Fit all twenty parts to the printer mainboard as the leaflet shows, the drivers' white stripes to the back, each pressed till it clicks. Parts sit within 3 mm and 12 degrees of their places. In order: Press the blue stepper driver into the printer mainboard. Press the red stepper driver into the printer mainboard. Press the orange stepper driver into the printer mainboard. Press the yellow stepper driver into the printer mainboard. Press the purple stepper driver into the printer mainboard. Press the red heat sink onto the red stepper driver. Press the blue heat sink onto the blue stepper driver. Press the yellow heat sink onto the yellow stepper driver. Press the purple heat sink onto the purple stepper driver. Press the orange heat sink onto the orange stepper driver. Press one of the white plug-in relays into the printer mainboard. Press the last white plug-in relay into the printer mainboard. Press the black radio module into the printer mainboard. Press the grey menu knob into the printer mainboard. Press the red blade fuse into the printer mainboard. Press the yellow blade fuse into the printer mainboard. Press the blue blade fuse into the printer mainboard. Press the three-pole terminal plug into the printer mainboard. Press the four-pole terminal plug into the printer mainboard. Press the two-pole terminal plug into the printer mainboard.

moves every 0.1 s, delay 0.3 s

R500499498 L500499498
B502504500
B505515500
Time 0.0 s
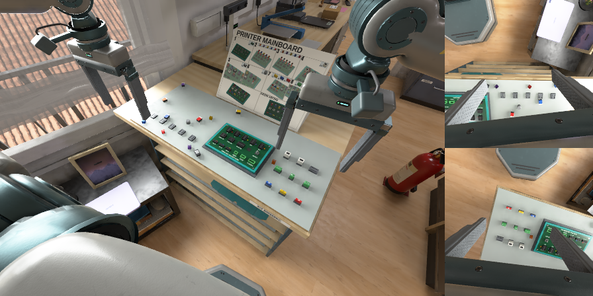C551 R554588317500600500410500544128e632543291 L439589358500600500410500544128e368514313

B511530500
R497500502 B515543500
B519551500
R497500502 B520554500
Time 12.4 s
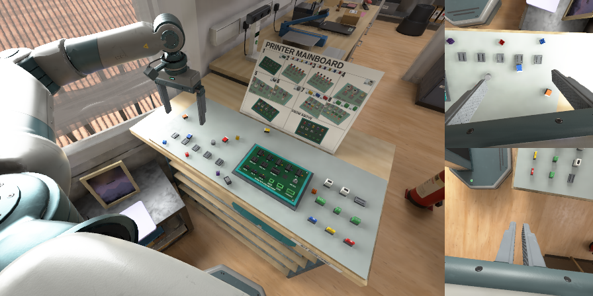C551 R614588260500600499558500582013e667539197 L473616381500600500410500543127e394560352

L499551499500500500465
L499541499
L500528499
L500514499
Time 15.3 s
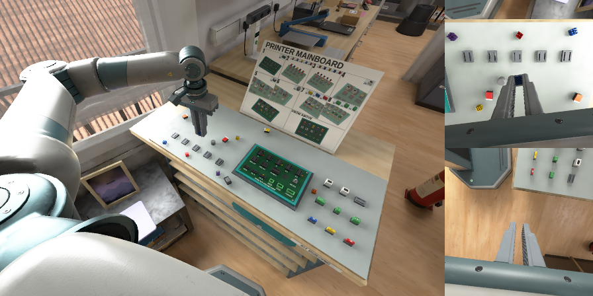C551 R614588260500600499558500582013e667539197 L488632376500600500412500547015e403569356

L573499470500505499500
L572499471500505499500
L572499472500504499500
L570499472500504499500
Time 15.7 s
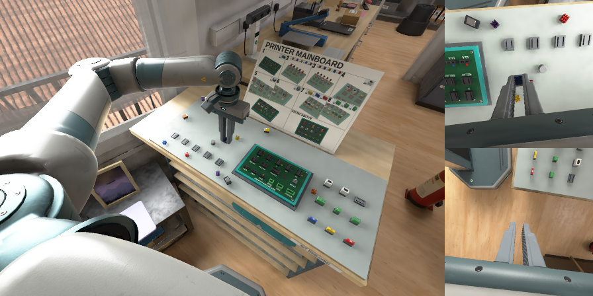C551 R614588260500600499558500582013e667539197 L512632366500600500414500552015e424571364

L564500474500504500500
L550502479500504500500
L534505486
L518506492
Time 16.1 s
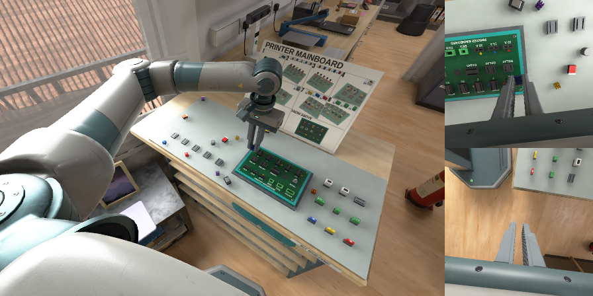C551 R614588260500600499558500582013e667539197 L535632358500600500417500556015e448573368

L507505496
L502503498
hold
hold
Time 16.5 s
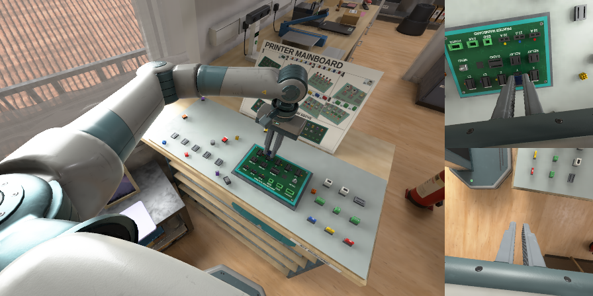C551 R614588260500600499558500582013e666539197 L546634353499600500419500558015e462574368

hold
hold
hold
hold
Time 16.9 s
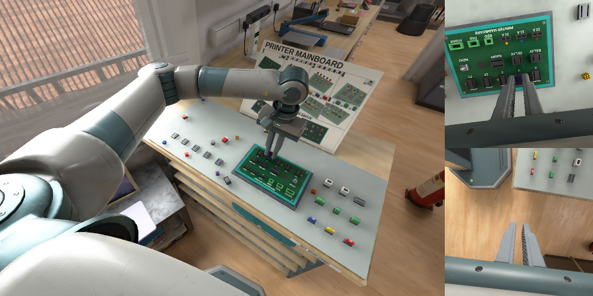C551 R614588260500600499558500582013e667539197 L547634353500600500419500558015e463575367

hold
L497499500
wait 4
L499502501
L500504501
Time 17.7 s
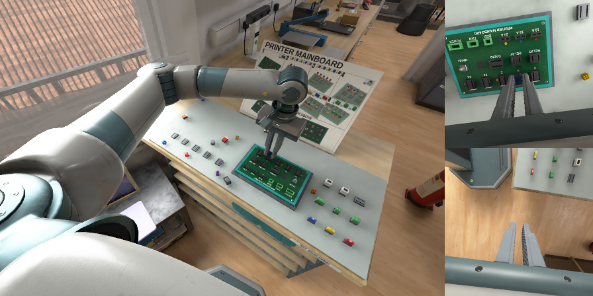C551 R614588260500600499558500582013e667539197 L546634353500600500419500558015e463575367

L500506501
L500506500
L499506500
L499506500
L498508500
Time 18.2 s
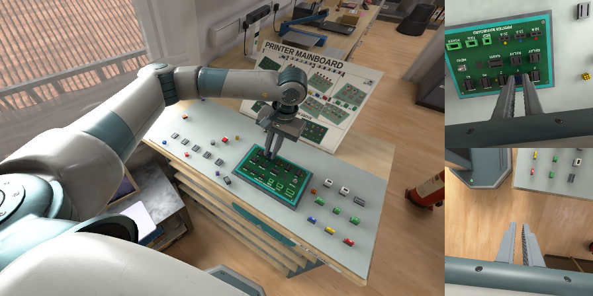C551 R614588260500600499558500582013e667539197 L546636354500600500419500558015e463576367

L498509500
hold
hold
L499505500
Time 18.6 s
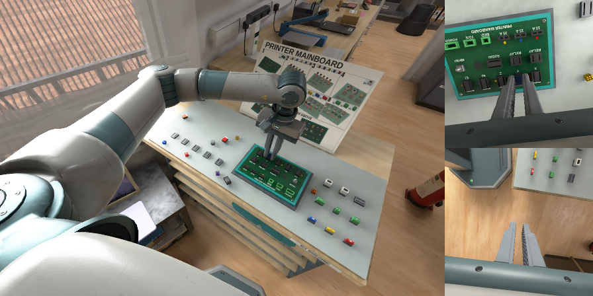C551 R614588260500600500558500582013e667539197 L547637354500600500419500558015e463577367

L499502500500500500500
L499501500
hold
hold
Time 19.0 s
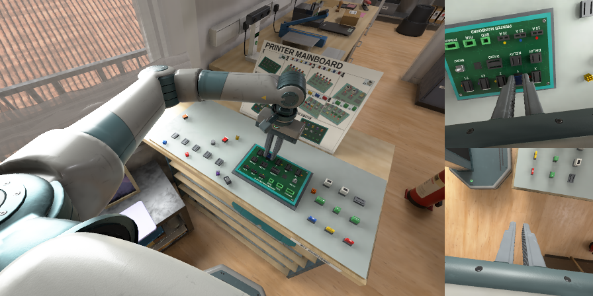C551 R614588260500600500558500582013e667539198 L547638354500600500419500558015e463577368

L499499500
hold
hold
hold
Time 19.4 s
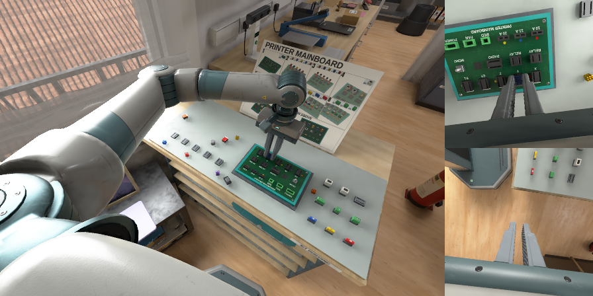C551 R614588260500600499558500582013e667539197 L547637354500600500419500558015e463577367

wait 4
L499499500500500500515
L499499500500500500508
hold
L498498499
L498496499
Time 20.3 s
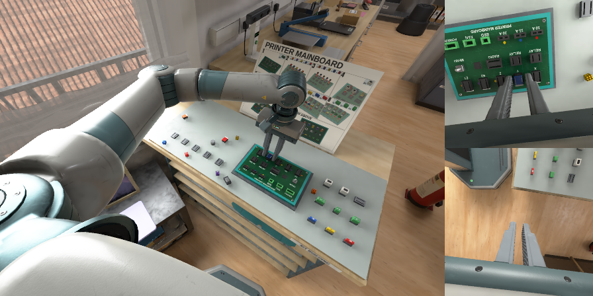C551 R614588260500600499558500582013e667539197 L547637354500600500419500558026e463577367

L498491499
L497485500
L491485505500501499500
L480488511
L465494520500502500500
